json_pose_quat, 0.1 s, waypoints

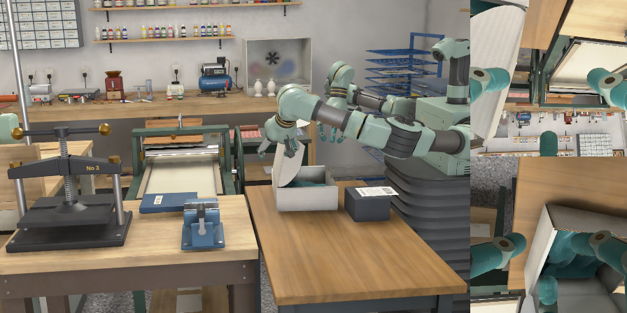R 394 -172 172, 19 23 -95, 29 91 28, 44, tips 0 -30 147, 26 15 146, -26 15 147. L 654 129 229, 14 -70 -70, 78 51 -35, 74, tips 0 45 147, 39 -23 146, -39 -22 147. Base. Camera 859 1611 622, -6 -96 -27, -100 7 -3
{"right": {"position": [0.394, -0.172, 0.172], "rotation": [0.074, 0.159, 0.976, 0.131], "gripper": 0.044, "thumb": [0.000, -0.030, 0.147], "index": [0.026, 0.015, 0.146], "middle": [-0.026, 0.015, 0.147]}, "left": {"position": [0.654, 0.129, 0.229], "rotation": [0.228, 0.379, 0.840, -0.314], "gripper": 0.074, "thumb": [0.000, 0.045, 0.147], "index": [0.039, -0.023, 0.146], "middle": [-0.039, -0.022, 0.147]}, "base": [0.000, 0.000, 0.000]}

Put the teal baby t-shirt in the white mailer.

{"right": {"position": [0.395, -0.171, 0.172], "rotation": [0.074, 0.157, 0.976, 0.129], "gripper": 0.038, "thumb": [0.000, -0.026, 0.147], "index": [0.023, 0.013, 0.146], "middle": [-0.022, 0.013, 0.147]}, "left": {"position": [0.654, 0.134, 0.231], "rotation": [0.231, 0.378, 0.839, -0.315], "middle": [-0.039, -0.023, 0.147]}, "base": [0.000, -0.001, 0.000]}
